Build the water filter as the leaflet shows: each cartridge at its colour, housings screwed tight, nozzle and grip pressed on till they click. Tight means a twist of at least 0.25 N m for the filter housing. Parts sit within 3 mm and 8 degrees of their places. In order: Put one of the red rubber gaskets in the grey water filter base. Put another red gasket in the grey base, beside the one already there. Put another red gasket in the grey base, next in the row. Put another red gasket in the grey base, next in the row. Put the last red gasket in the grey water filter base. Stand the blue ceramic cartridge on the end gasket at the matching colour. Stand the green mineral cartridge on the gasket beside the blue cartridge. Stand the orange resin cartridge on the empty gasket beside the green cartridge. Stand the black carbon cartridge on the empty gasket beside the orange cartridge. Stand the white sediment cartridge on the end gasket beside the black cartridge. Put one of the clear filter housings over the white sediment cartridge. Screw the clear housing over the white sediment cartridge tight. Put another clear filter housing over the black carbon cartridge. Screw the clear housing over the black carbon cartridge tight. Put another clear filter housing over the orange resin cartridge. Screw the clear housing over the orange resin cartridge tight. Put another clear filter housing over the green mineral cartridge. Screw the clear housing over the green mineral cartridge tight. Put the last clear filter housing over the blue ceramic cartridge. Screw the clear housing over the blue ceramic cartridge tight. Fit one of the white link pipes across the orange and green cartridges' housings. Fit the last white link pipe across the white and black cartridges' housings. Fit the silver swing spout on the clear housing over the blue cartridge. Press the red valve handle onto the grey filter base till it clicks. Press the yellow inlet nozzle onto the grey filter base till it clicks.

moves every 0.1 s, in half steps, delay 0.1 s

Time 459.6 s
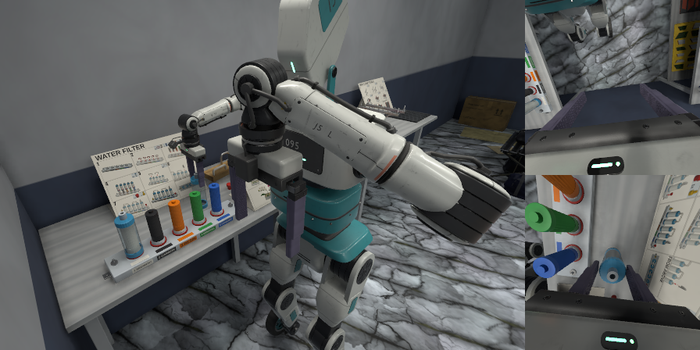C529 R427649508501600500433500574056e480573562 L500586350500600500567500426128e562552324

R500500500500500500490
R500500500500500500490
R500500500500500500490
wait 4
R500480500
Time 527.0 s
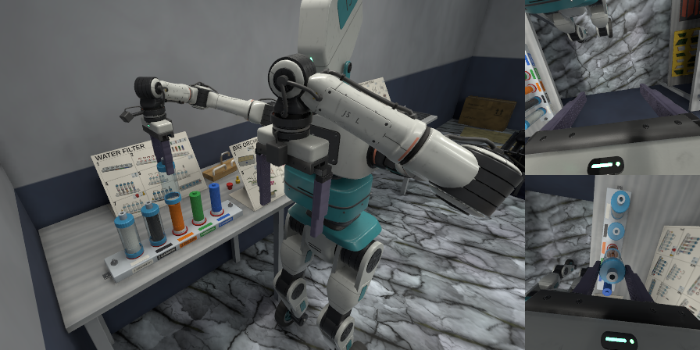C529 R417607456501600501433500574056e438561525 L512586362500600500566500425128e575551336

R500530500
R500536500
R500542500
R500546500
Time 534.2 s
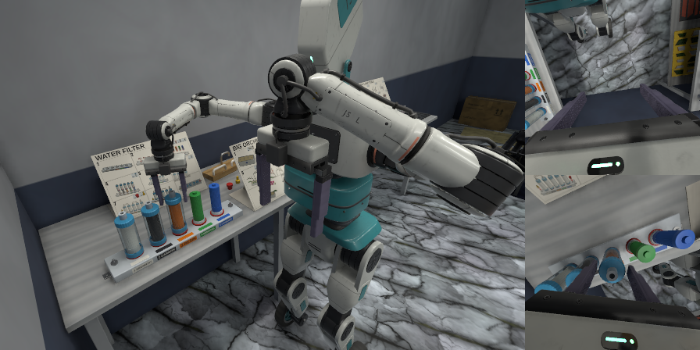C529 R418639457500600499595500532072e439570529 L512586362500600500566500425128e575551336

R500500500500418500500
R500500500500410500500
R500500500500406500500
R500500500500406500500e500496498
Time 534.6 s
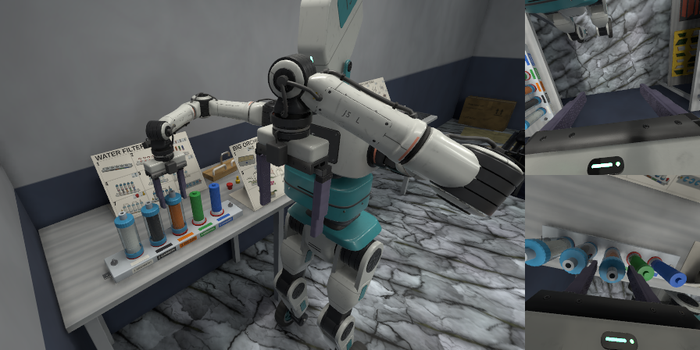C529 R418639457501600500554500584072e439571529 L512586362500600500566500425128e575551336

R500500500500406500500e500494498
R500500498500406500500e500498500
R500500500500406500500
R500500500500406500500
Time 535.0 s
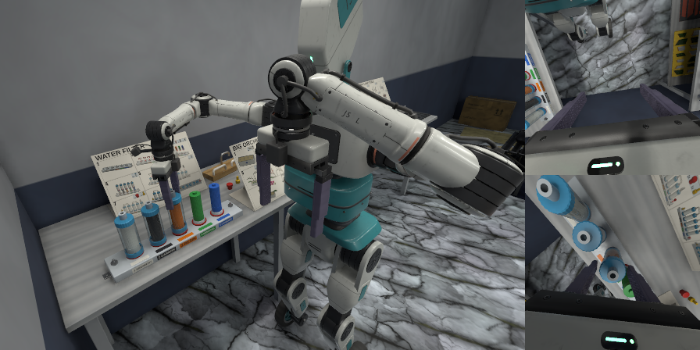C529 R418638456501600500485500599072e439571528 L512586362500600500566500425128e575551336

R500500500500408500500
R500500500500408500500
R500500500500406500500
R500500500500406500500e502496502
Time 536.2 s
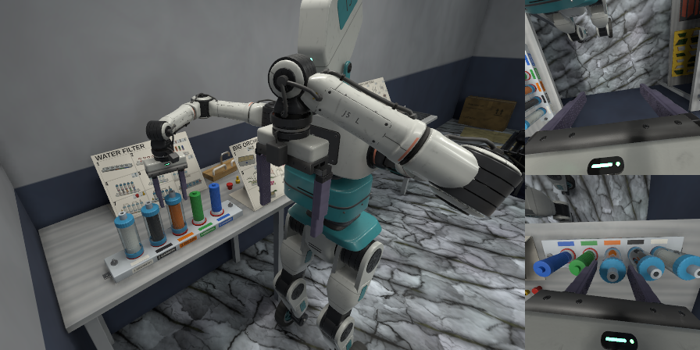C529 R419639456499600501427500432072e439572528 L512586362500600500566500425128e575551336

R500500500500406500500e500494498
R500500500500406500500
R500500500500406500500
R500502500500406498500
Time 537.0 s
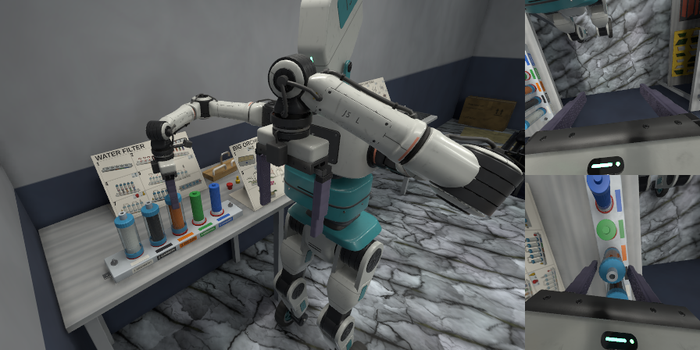C529 R419639457500600499559500419072e439572529 L512586362500600500566500425128e575551336

R500500500500418500500
R500500500500430500500
R500500500500458500500
hold
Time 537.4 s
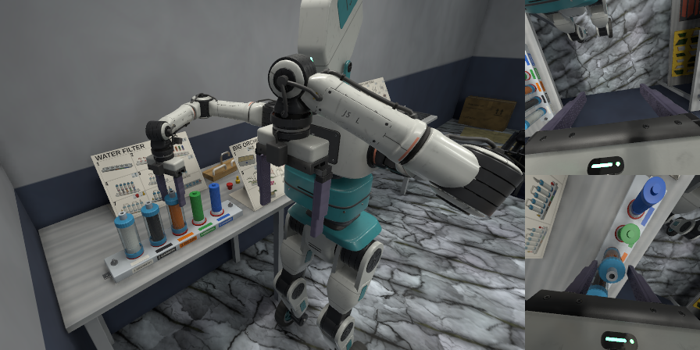C529 R418639457500600499590500457072e439572529 L512586362500600500566500425128e575551336

hold
R500500500500500500497
hold
hold
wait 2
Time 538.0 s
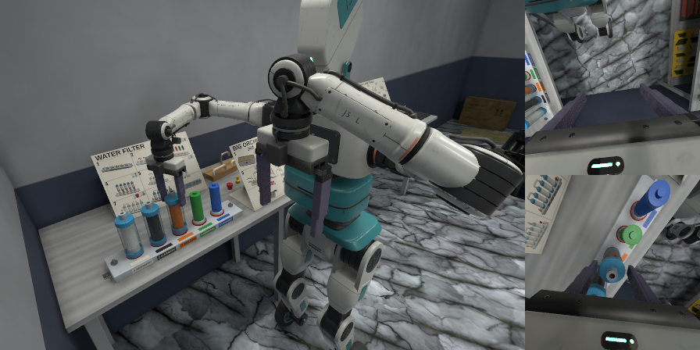C529 R418639457500600499591500458069e439572529 L512586362500600500566500425128e575551336

R500500500500502502497
hold
R500500500500500500497
hold
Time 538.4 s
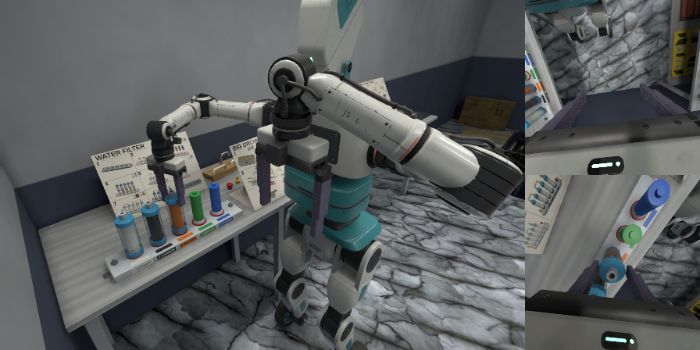C529 R418639457499600499591500458063e439572529 L512586362500600500566500425128e575551336

R500500500500500500497
hold
R502500500500500500497
hold
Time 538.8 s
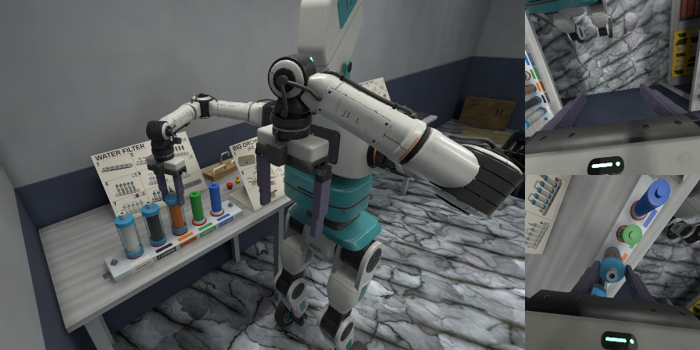C529 R418639457499600499590501457057e439572529 L512586362500600500566500425128e575551336

R502500500500500498497
hold
R502500500500500500497
hold
R502500500500500500497
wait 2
R502502500500512500500
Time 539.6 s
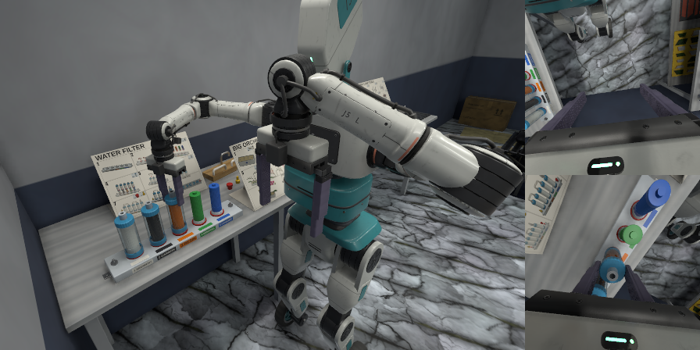C529 R418639457499600499590500457057e439572529 L512586362500600500566500425128e575551336

R502504500500526500500
R502504500500526500500
R502504500500526500500
R502504500500546500500
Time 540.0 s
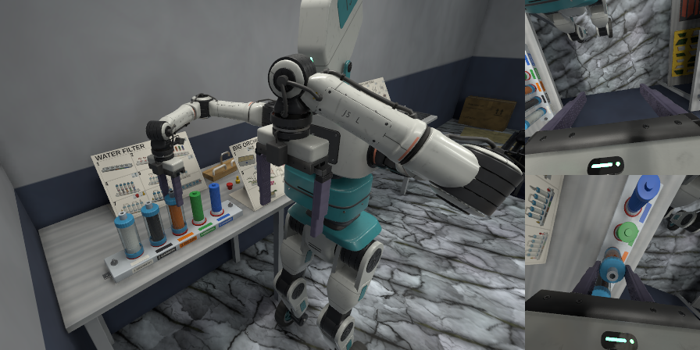C529 R418639457499600499581500441057e439572529 L512586362500600500566500425128e575551336

R502504500500570500500
R502504500500586500500
R502504500500594500500e500494498
R502504500500596500500
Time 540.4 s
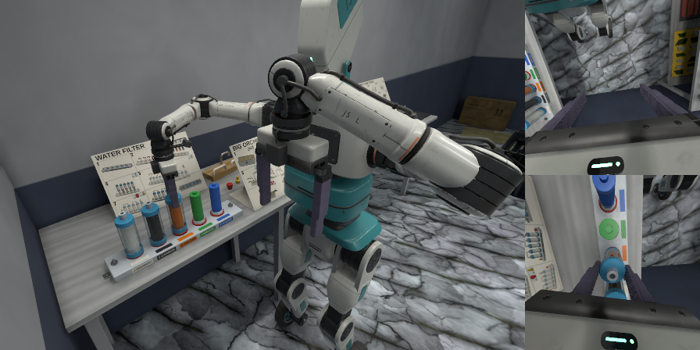C529 R418639457499600500532500405057e439572529 L512586362500600500566500425128e575551336

R502502500500596500500
R502502500500596500500
R502502500500596500500
R502502500500598500500
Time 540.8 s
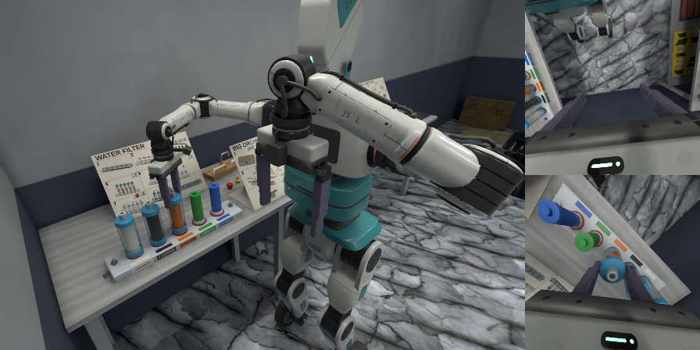C529 R418639456499600501460500408057e439572529 L512586362500600500566500425128e575551336

R502502500500598500500e502494502
R502502498500596500500
R502502498500596500500
R502502498498596500500
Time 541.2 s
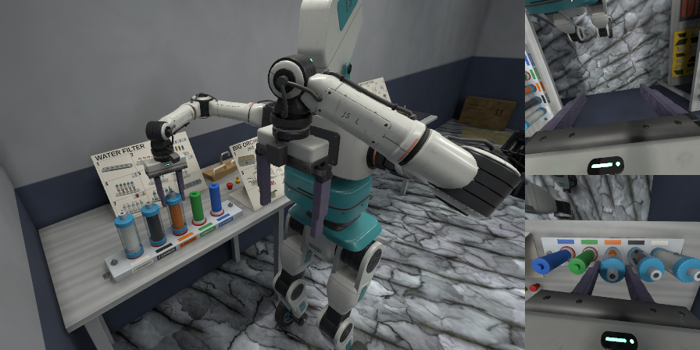C529 R418639456500600501409500459057e439571528 L512586362500600500566500425128e575551336

R502502498500596500500
R502502498500596500500
R502502500498596500500e500496500
R502502498498598500500e500494500
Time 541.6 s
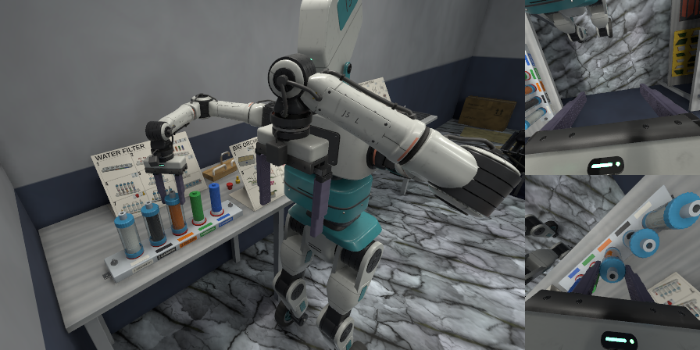C529 R418639456501600501405500531057e439571529 L512586362500600500566500425128e575551336

R502502498500598500500e500496500
R502502498500596500500
R502502498500596500500
R502502498500596500500
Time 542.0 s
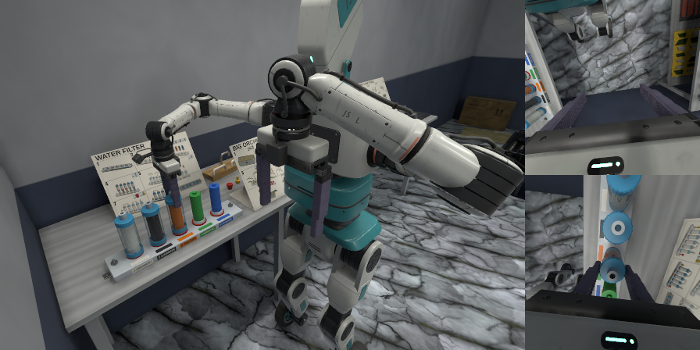C529 R418639456501600500451500587057e439571529 L512586362500600500566500425128e575551336

R500500500500596500500
R500500500500596500500
R500500500500596500500e500494496
R500500500500596500500
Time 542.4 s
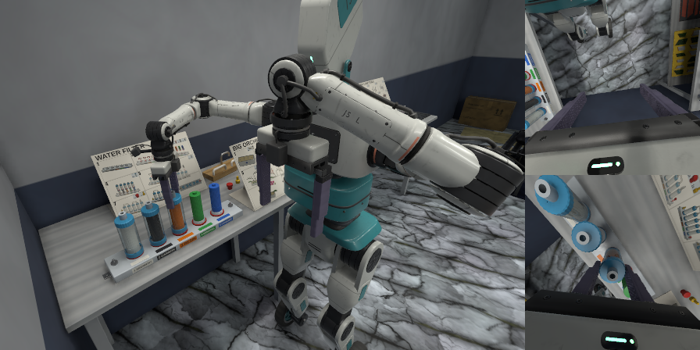C529 R418639457501600499522500598057e439571529 L512586362500600500566500425128e575551336

R502500500500596500500
R502500500502596500500
R502500500502594500500
R502500500500590500500
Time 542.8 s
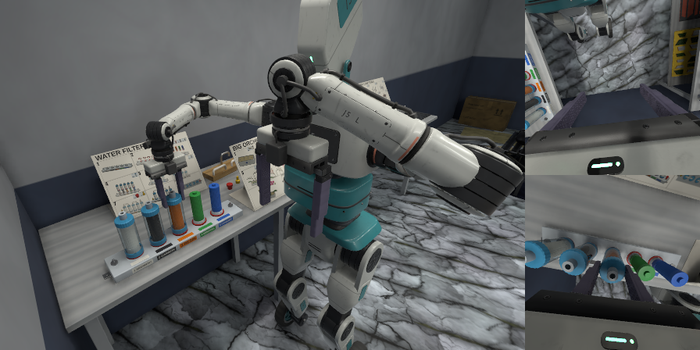C529 R418639457500600499582500558057e439571529 L512586362500600500566500425128e575551336

R502500500500582500500e500494498
R502500500500570500500
R502500500500556500500
R502500500500532500500
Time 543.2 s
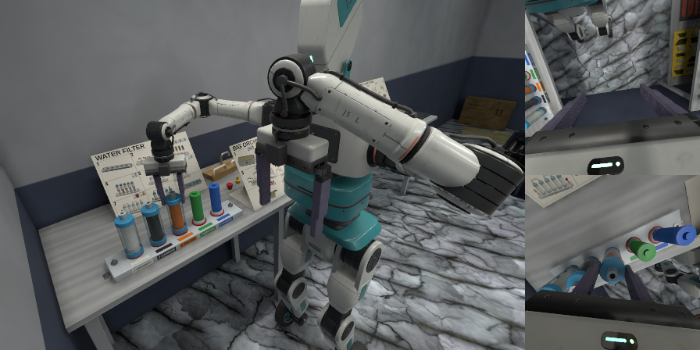C529 R418639457500600499600500507057e439570529 L512586362500600500566500425128e575550336

hold
hold
R502500500500500500515
hold
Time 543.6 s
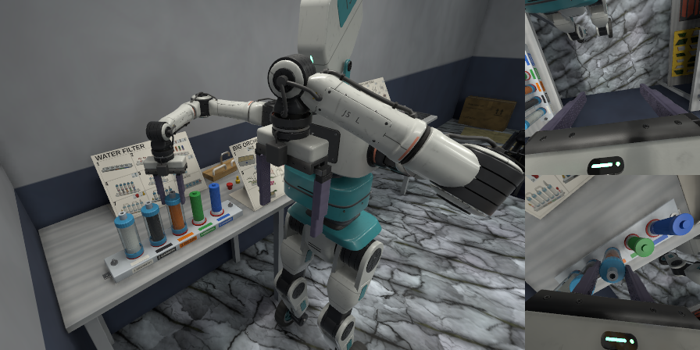C529 R418639457500600499600500502057e439571529 L512586362500600500566500425128e575550336

hold
hold
hold
hold
hold
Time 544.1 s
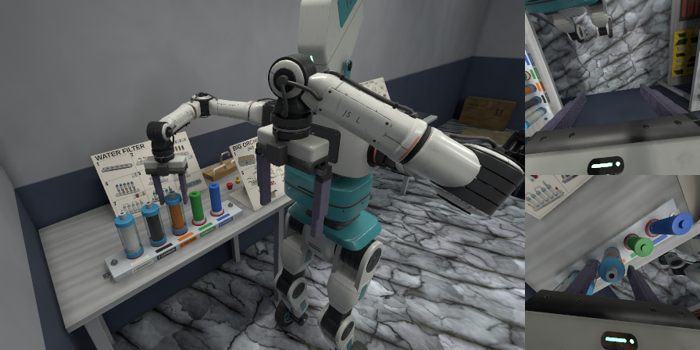C529 R418639457500600499600500502072e439571529 L512586362500600500566500425128e575550336

hold
R500500500500478500500
R500500500500454500500
R500500500500438500500
R498498500500428500500
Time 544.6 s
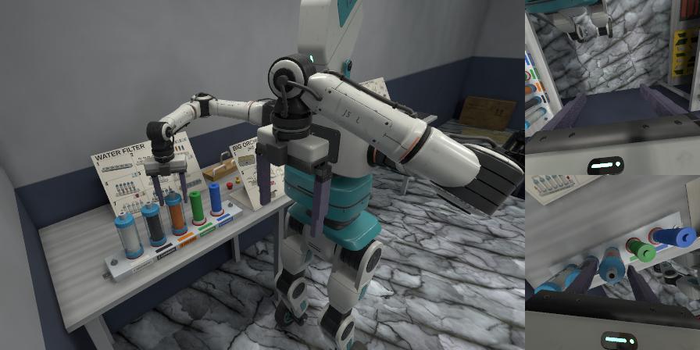C529 R418639457500600499595500532072e439571529 L512586362500600500566500425128e575550336

R500500500500418500500
R500500500500410500500
R500500500500406500500
R500500500500406500500e500494498
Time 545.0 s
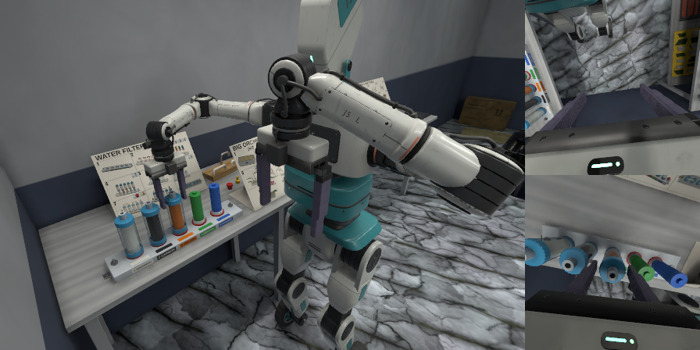C529 R418639457501600499554500584072e439572529 L512586362500600500566500425128e575550336

R500500500500406500500
R500500500500406500500
R500502502500406500500
R500500500500406500500
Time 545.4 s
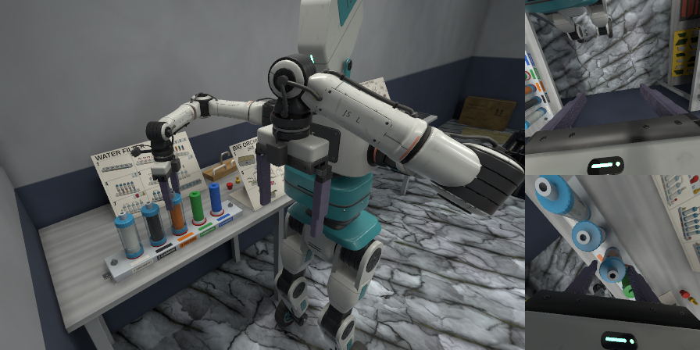C529 R418639456501600500485500599072e439571529 L512586362500600500566500425128e575550336

R500500500500406500500
R500500500500406500500
R500500500500406500500e502494502
R500500500500406500500
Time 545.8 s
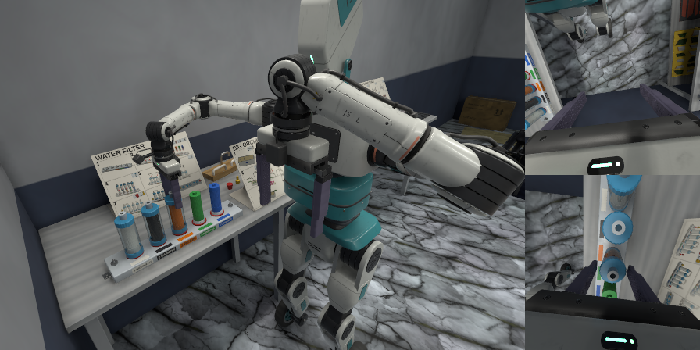C529 R418639456501600501423500564072e439571528 L512586362500600500566500425128e575551336

R500498500500408500500
R500500500500408500500
R500500500500406500500
R500500500500406498500
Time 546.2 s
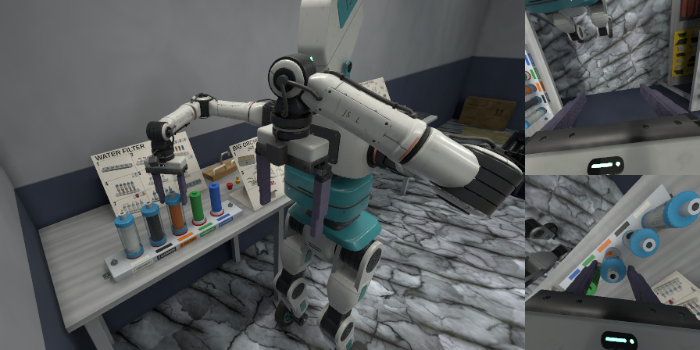C529 R418639456500600501400500497072e439572529 L512586362500600500566500425128e575551336

R500500500500406498500e500496500
R500500500500406500500e500494500
R500500500500406500500
R500502500500406500500
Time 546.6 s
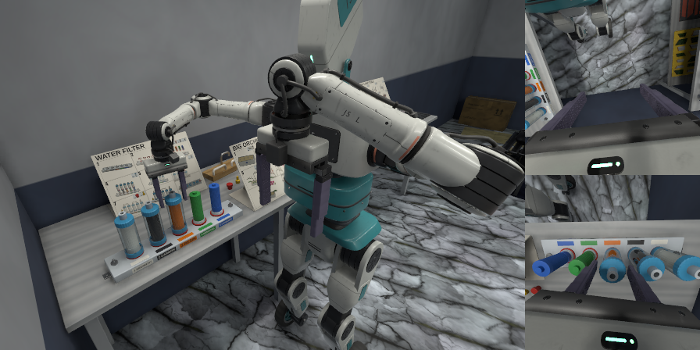C529 R419639456500600501427500431072e439571529 L512586362500600500566500425128e575550336

R500500500500406500500
R500500500500406500500
R500500500500406500500
R500500500500408500500e500496498
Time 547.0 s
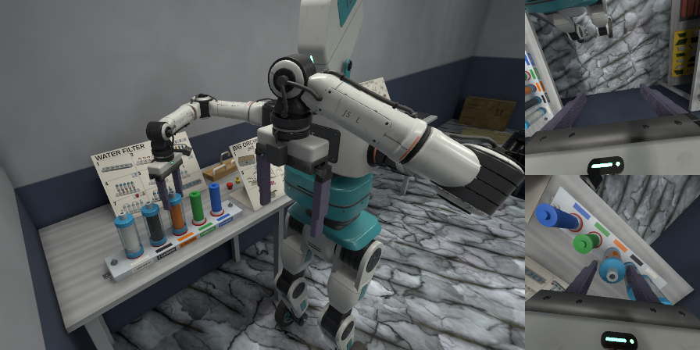C529 R419639456499600500491500400072e439572529 L512586362500600500566500425128e575550336

R500500500500408500500e500494500
R500500500500406500500e500498500
R500500500500406500500
R500500500500410500500
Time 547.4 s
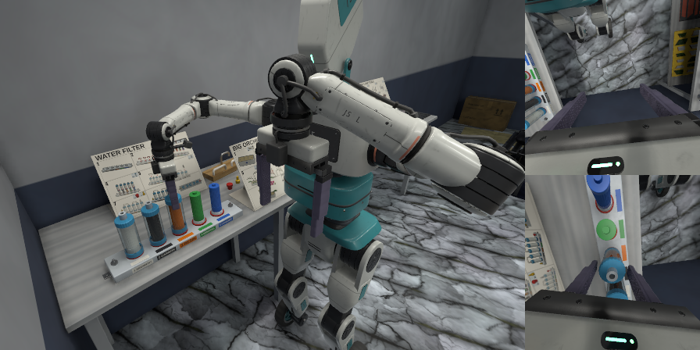C529 R419639457499600499559500419072e439571529 L512586362500600500566500425128e575550336

R500500500500418500500
R500500500500430500500
R500500500500458500500
hold
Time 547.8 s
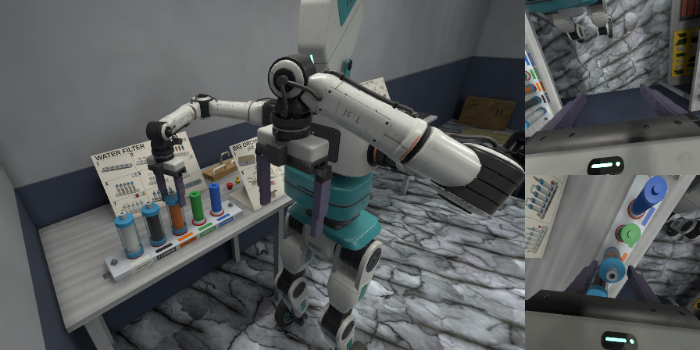C529 R418639457500600499591500458072e439572529 L512586362500600500566500425128e575550336

hold
hold
R500500500500500500497
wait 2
R500500500500500500497
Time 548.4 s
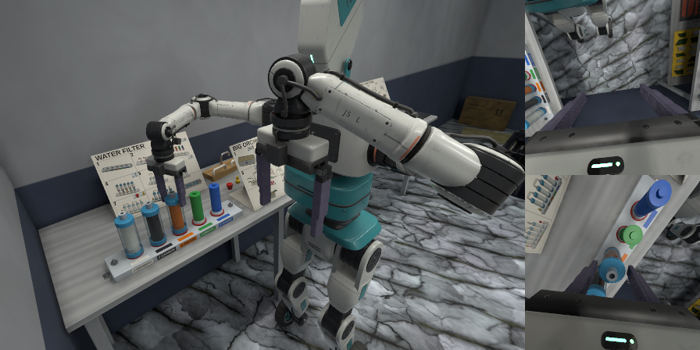C529 R418639457500600499591500459069e439572529 L512586362500600500566500425128e575550336

R500500500500500500497
R500500500500500500497
R500500500500500500497
R500500500500500500497
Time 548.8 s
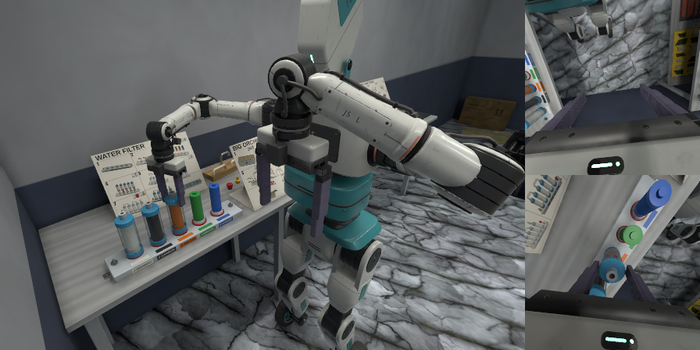C529 R418639457500600499591500459063e439572529 L512586362500600500566500425128e575550336

R500500500500500500497
R500500500500500500497
R500500500500500500497
R500500500500500500497
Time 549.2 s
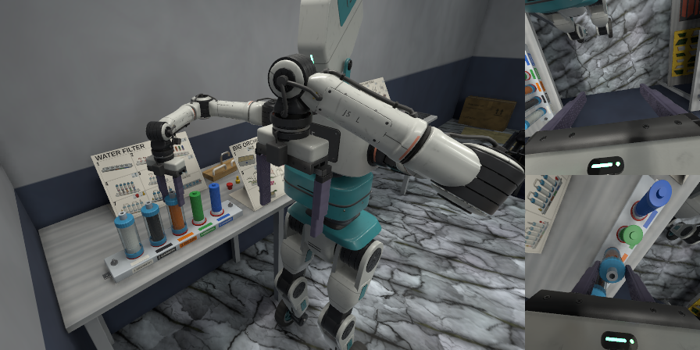C529 R418639457500600499591500459057e439572529 L512586362500600500566500425128e575550336

R502500500500500500497
hold
R502500500500500500497
hold
R502500500500500500497
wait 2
R502502500500514500500
R502502500500528500500
R502504500500526500500
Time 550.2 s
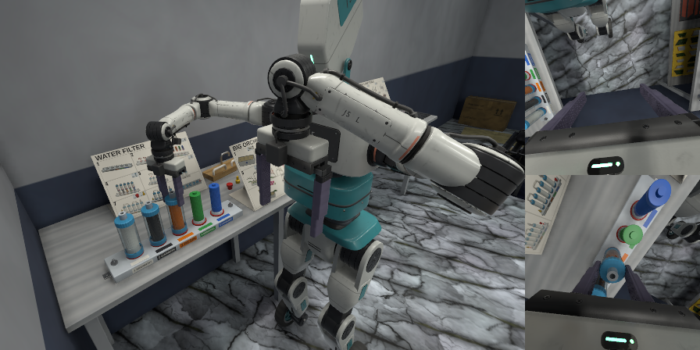C529 R418639457500600499588500452057e439572529 L512586362500600500566500425128e575550336

R502504500500526500500
R502504500500546500500
R502504500500570500500e500494498 Le500500502
R502504500500586500500
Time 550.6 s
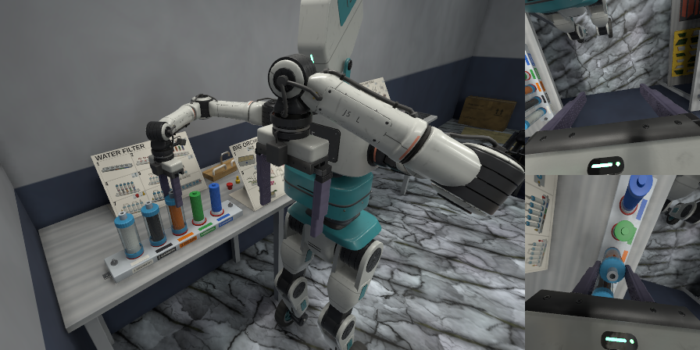C529 R418639457499600499569500428057e439572529 L512586362500600500566500425128e575550336

R502504500500594500500
R502502500500596500500
R502502500500598500500
R502502500500598500500
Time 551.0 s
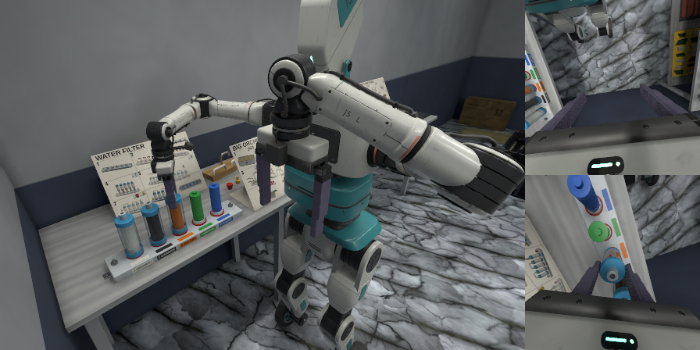C529 R419639456499600500506500400057e439572529 L512586362500600500566500425128e575550336

R502502500500596500500e500494498
R502502500500596500500
R502502500500598500500
R502502500500598500500
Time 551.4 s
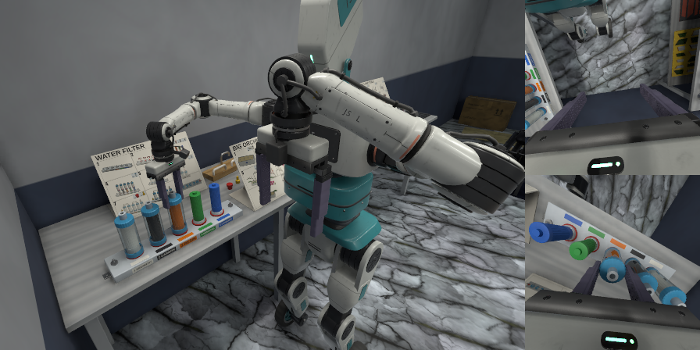C529 R418639456499600501437500423057e439571529 L512586362500600500566500425128e575550336

R502502500500596500500
R502502500500596500500
R502502500500596500500e500496500 Le500502500
R502502500500596500500e500494500
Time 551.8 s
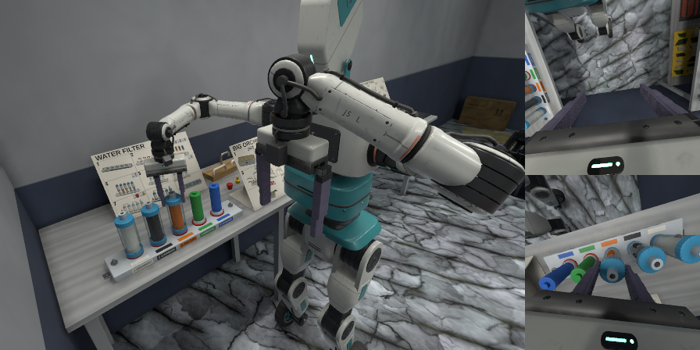C529 R418639456500600501401500486057e439571529 L512586362500600500566500425128e575550336

R502502500500596500500
R502500500500596500500
R502500500500596500500
R502500500500596500500
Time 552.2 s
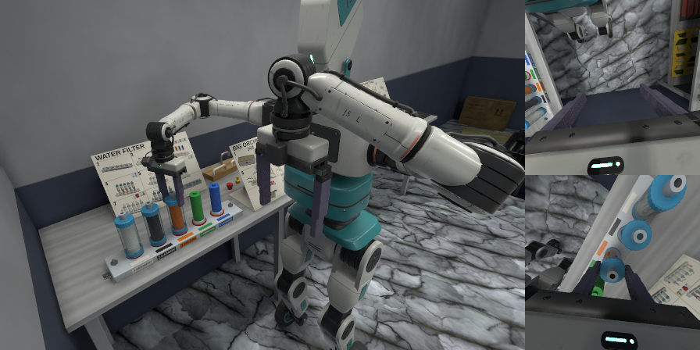C529 R418639456501600501417500556057e439571529 L512586362500600500566500425128e575550336

R502500500500596500500
R502500500500596500500e502494502
R502500500500596500500
R502500500500596500500
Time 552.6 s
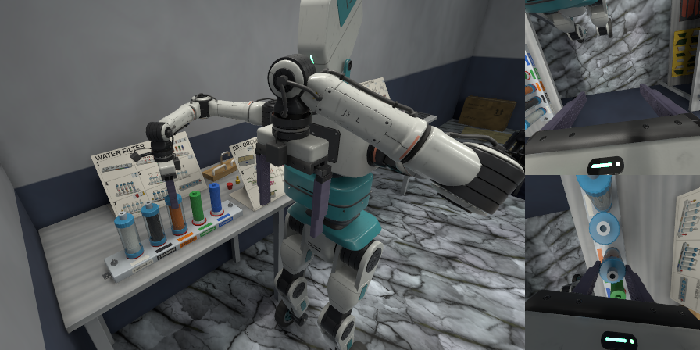C529 R418640456501600500477500597057e439571529 L512586362500600500566500425128e575551336

R502500500500596500500
R502500500500596500500
R502500500500596500500
R502500500500596500500e500494500
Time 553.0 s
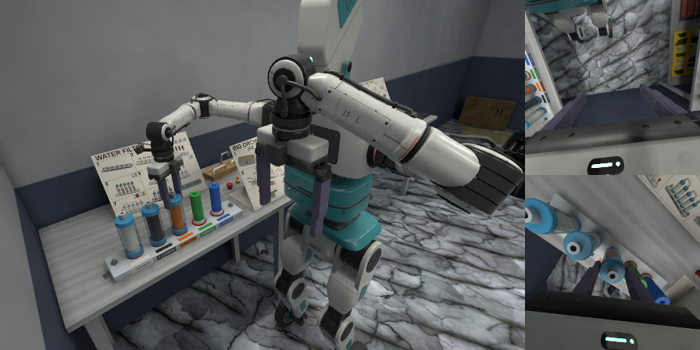C529 R418640457501600500549500587057e439572529 L512586362500600500566500425128e575550336

R502500500500596500500
R502500500500590500500
R502500500500582500500
R502498500500570500500
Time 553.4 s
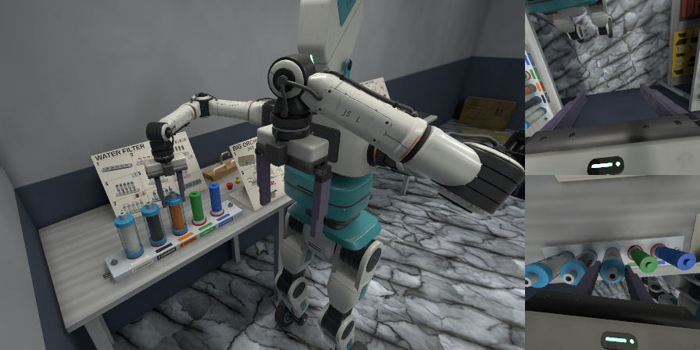C529 R418640457500600499594500535057e439571529 L512586362500600500567500425128e575550336

R502498500500556500500
R502498500500532500500
hold
hold
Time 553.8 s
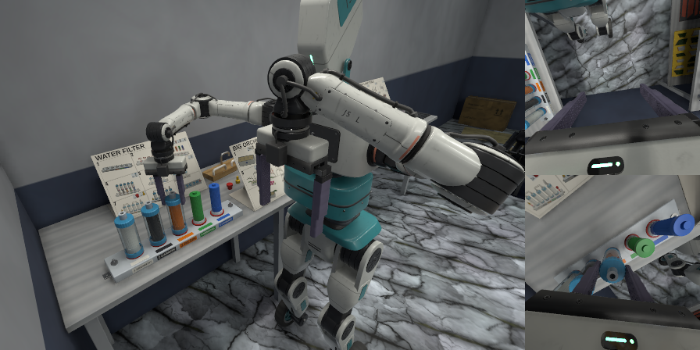C529 R418640457500600499600500501057e439571529 L512586362500600500566500425128e575550336

R502498500500498500515
hold
hold
hold
hold
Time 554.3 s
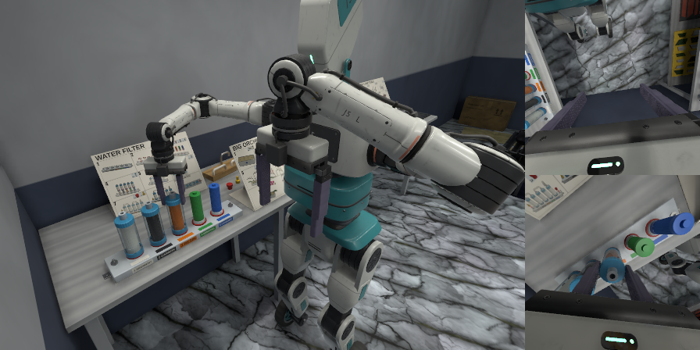C529 R418640457500600499600500501072e439571529 L512586362500600500566500425128e575550336

R498500500500500500500
hold
R500500500
hold
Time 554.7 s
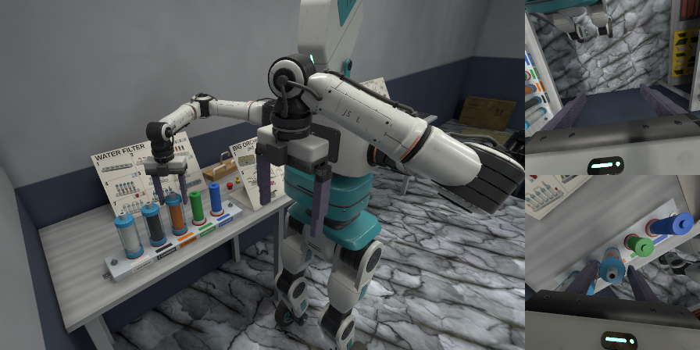C529 R418640457500600499600500501072e439571529 L512586362500600500566500425128e575550336

hold
R500500500500478500500
R500500500500456500500
R500500500500440500500
R500500500500426500500e500494496
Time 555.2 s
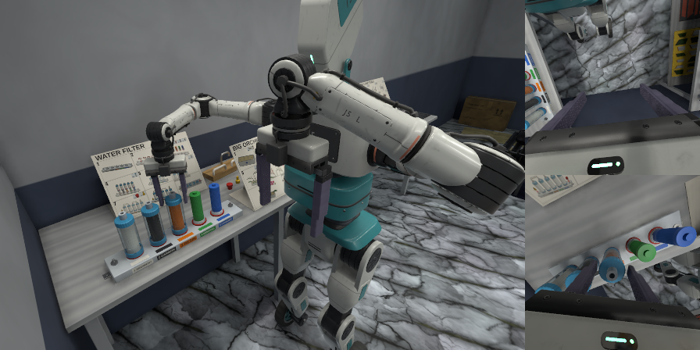C529 R418639457500600499595500530072e439572529 L512586362500600500566500425128e575550336

R500500500500416500500
R500500500500410500500
R500502500500406500500
R500500500500406500500
